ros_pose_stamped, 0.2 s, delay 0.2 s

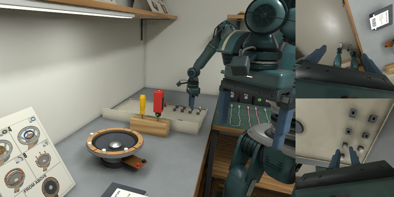R -126 -616 57, -1 0 -100, -48 -88 0, 28. L 457 120 335, 0 0 -100, 0 -100 0, 110. Base. Camera 852 353 524, -53 -79 -30, -83 55 2
right_pose: {position: {x: -0.1263, y: -0.6161, z: 0.0574}, orientation: {x: 0.968, y: -0.249, z: -0.002, w: 0.002}}
right_gripper: {position: 0.0276}
left_pose: {position: {x: 0.4568, y: 0.1201, z: 0.3355}, orientation: {x: 1.000, y: 0.000, z: 0.000, w: 0.000}}
left_gripper: {position: 0.1100}
base: {forward: 0.0000, left: 0.0000, turn_left: 0.000}

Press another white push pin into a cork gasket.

right_pose: {position: {x: -0.1253, y: -0.6193, z: 0.0489}, orientation: {x: 0.968, y: -0.249, z: -0.002, w: 0.002}}
left_pose: {position: {x: 0.4568, y: 0.1200, z: 0.3355}, orientation: {x: 1.000, y: 0.000, z: 0.000, w: 0.000}}
